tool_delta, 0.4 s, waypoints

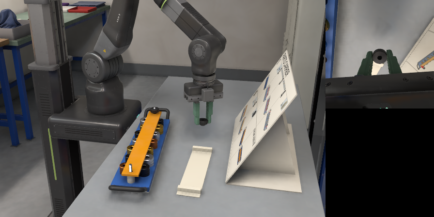R 118 504 1114, 0 100 0, 96 0 27, 28. Base. Camera 584, -1 38 92, 100 1 0

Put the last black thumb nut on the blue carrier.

R462445448501500469472
